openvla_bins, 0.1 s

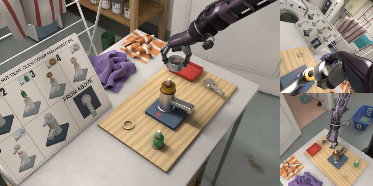R 114 -99 929, -1 71 71, -95 -23 22, 49, tips 12 9 105, 21 70 105, 5 70 105, -8 35 48, -18 34 44. Base. Camera 1683, 1 -71 -71

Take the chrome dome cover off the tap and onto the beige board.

136 131 135 128 128 128 106 128 128 128 128 128 128 128 128 128 128 128 128 128 128 128 128 128 128
